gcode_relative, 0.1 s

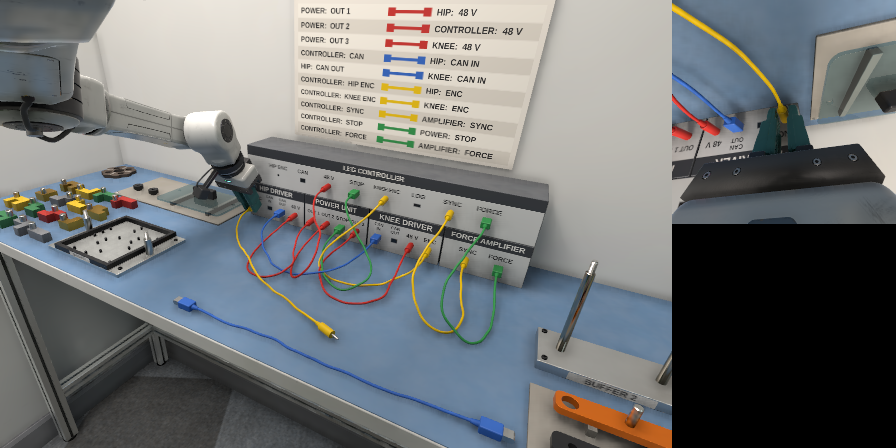R 886 357 41, 49 0 -87, 0 100 0, 15. Base. Camera 218 -197 407, 81 39 -44, 46 -89 4

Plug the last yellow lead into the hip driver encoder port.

G91 G1 X0.0 Y0.0 Z0.0 A0.0 B0.0 C0.0 S26.6
